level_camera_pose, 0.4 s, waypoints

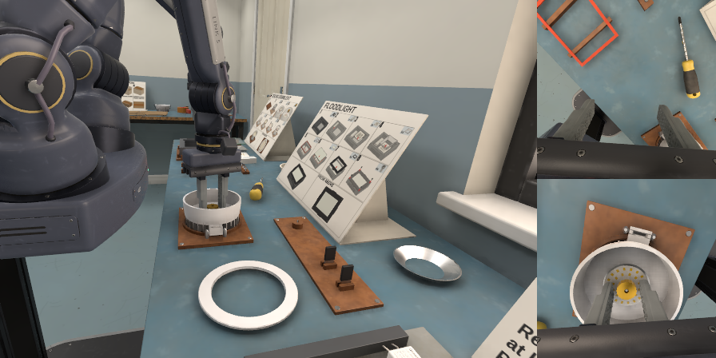R -106 249 577, 0 100 0, -82 0 -57, 33. L -167 97 843, 0 100 0, 89 0 -46, 80. Base. Camera 293, 2 31 95, 100 -6 0
R473562394500600500418500443033 L458524461500600500589500454080 B500500500

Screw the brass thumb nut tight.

R473562394499600500474500404033
